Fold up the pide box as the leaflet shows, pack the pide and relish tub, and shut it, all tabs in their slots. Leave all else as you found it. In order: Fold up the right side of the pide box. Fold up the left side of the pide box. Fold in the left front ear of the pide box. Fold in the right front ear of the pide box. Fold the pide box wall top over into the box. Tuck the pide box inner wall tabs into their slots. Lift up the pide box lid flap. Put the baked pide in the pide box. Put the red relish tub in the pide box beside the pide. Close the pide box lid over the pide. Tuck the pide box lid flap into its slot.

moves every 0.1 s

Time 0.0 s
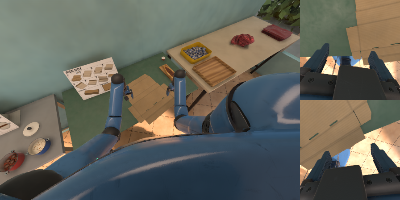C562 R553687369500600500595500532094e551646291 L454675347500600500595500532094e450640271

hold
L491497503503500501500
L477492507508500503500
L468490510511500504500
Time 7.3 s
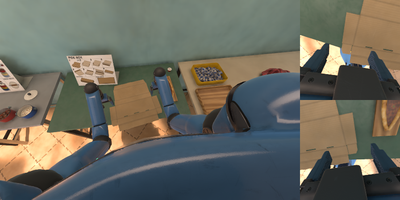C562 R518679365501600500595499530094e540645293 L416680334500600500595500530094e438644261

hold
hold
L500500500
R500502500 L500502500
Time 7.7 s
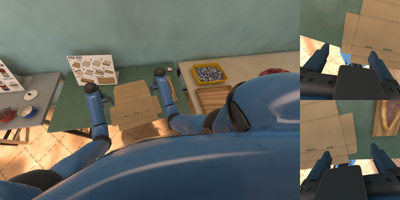C562 R518679365501600500595499530094e540645293 L415680334500600500595500530094e438644261

R500507500e500508500 L500507500e500508500
R500515500e500516500 L500515500e500516500
R500521500e500520500 L500521500e500520499
R500525500e501520498 L500526500e500521498
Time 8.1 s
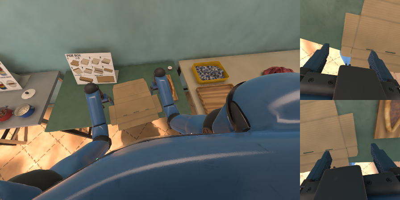C562 R518680365501600500595499530094e540644293 L415681334500600500595500530094e438643261

R500523500e501520499 L500524500e500520499
R500519500e500520500 L500519499e500520500
R500518500e500520500 L500518500e500520500
R500519499e500520500 L500519500e500520500
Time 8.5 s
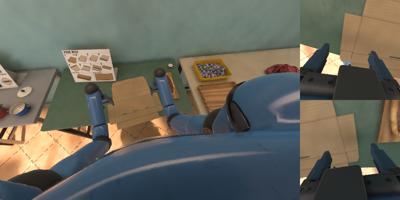C562 R518681366501600500595499530094e540644293 L415681334500600500595500530094e438643260

R500519500e500520500 L500518500e500520500
R500519500e500520500 L500518500e500520500
R500515500e500520501 L500515500e500520501
R500508500 L500508500
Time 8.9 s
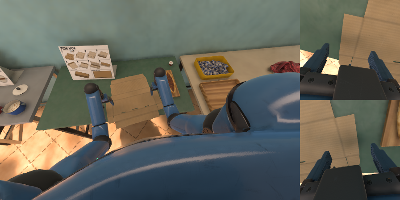C562 R518680365501600500595499530094e540644293 L415680334500600500595500530094e438643261

hold
hold
hold
hold
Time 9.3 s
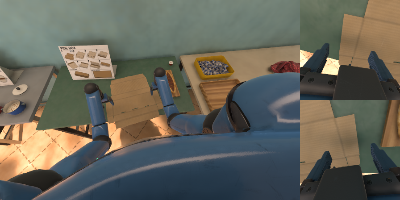C562 R518680366501600500595499530094e540645293 L415680334500600500595500530094e438644261

R500502499 L501502499
R497513497500500501500 L503513499500500499500
R494525495499500502500 L505525499501500498500
R494530493499500502500 L507529499501500498500
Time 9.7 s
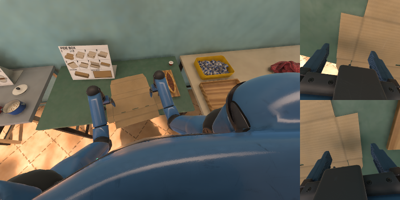C562 R516687364499600499595502530094e541646291 L417688334502600500595498530094e438645259

R495529494500500502500 L508528499
R496525496500500502500 L506524499
R498519499 L503518499
R500510500 L501510500
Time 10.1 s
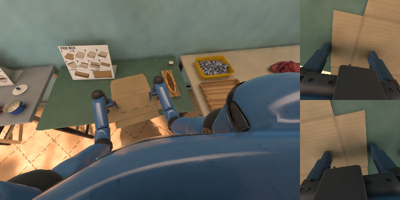C562 R515698363497600498595503530094e541647288 L419697334502600500595498530094e439646257

hold
R500500500
L500499499500500499500
hold
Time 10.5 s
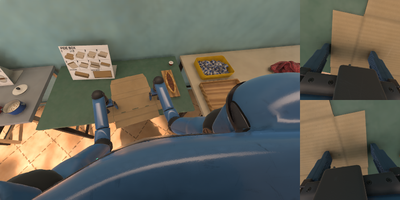C562 R515698363497600499595503530094e542647288 L419698334503600500595497530094e440646257

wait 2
L500500500
R499500500 L501501499
R499501500
L500501500
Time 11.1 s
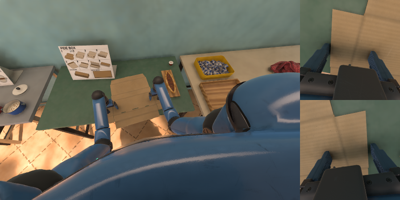C562 R515698363497600499595503530094e541647288 L419698333503600500595497530094e440646256

R500501500 L500501501
L500501500
R500500500 L500500500
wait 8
L500501500
hold
L500502500
L500503500
L500500500
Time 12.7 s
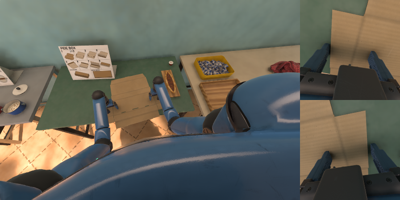C562 R515698363497600499595503530094e541647288 L419698334503600501595497530094e439646257

hold
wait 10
L501500500
R499499500
L502500500
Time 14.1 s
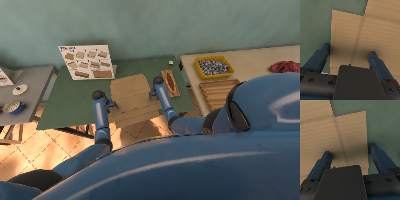C562 R515698363497600499595503530094e541647288 L420698334503600500595497530094e440646256

R499500500
hold
R499500500 L501499500
R498500499 L502499500
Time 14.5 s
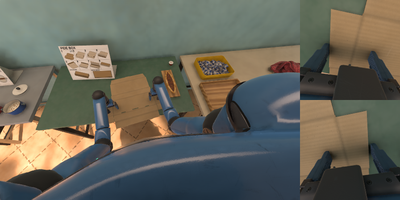C562 R514698363497600499595503530094e541647288 L420698334503600500595497530094e440646256

hold
R499499499 L501500500
R498499499 L501500501
hold
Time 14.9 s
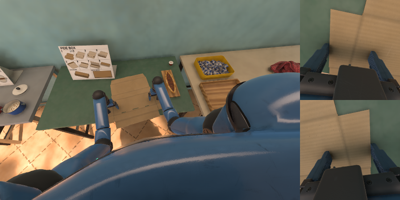C562 R514698362497600499595503530094e541647288 L420698334503600500595497530094e440646256

L502499501
R498500499
hold
R500500500 L500500500
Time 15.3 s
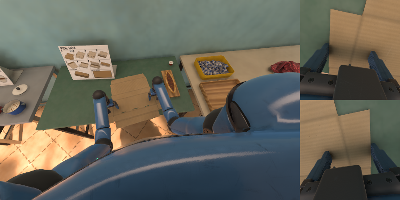C562 R514698362497600499595503530094e541647288 L420698334503600500595497530094e440646257

hold
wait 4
L501499500
R499500499
R499499499 L501499499
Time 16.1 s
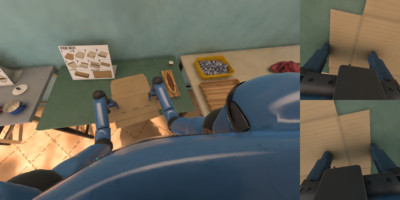C562 R514698362497600499595503530094e541647288 L421698334503600500595497530094e440646256

R499497499 L501498499
R499496500 L502496500
R498496500 L502495500
R498495499 L502495500
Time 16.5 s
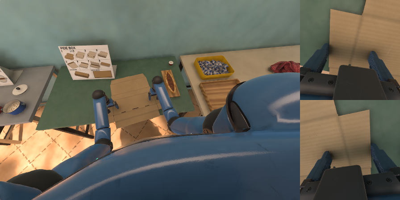C562 R514697362497600499595503530094e541647288 L421697333503600500595497530094e440646256

R497495499 L502495500
R497494499 L503494501
R497492499 L504493501
R496493498 L505494501
